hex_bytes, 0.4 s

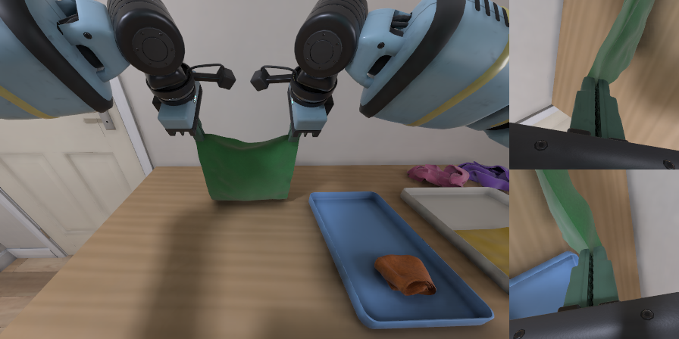R 90 143 379, -1 83 56, -1 -56 83, 2. L -130 140 378, -1 83 56, 1 56 -83, 2. Base. Head 0 32. Camera 1174, 0 53 85, 100 0 0

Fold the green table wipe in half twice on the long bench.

8115AF76B8D0807804FDF801A54770724801801FE2800800800800800
